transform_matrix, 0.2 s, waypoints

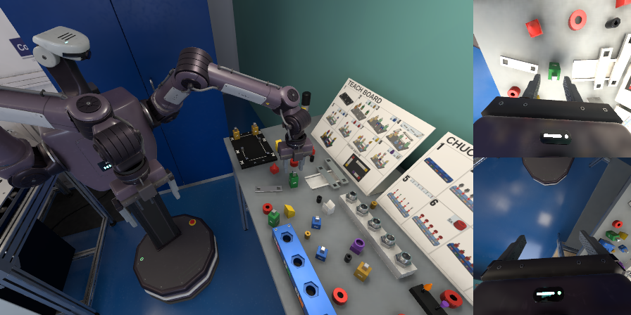R 444 4 258, 0 0 -100, 0 100 0, 110. L 507 481 98, -1 0 -100, 55 84 0, 46. Base. Camera 873 -18 707, -62 43 -66, 64 76 -11
right matrix: -1.000 0.000 -0.002 0.444 0.000 1.000 -0.002 0.004 0.002 -0.002 -1.000 0.258; gripper: 0.110
left matrix: -0.836 0.549 -0.006 0.507 0.549 0.836 0.002 0.481 0.006 -0.002 -1.000 0.098; gripper: 0.046
base: 0.000 0.000 0.000

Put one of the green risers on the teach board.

right matrix: -1.000 0.000 -0.001 0.444 0.000 1.000 -0.002 0.004 0.001 -0.002 -1.000 0.258
left matrix: -0.836 0.548 0.000 0.509 0.548 0.836 0.002 0.480 0.001 0.002 -1.000 0.073
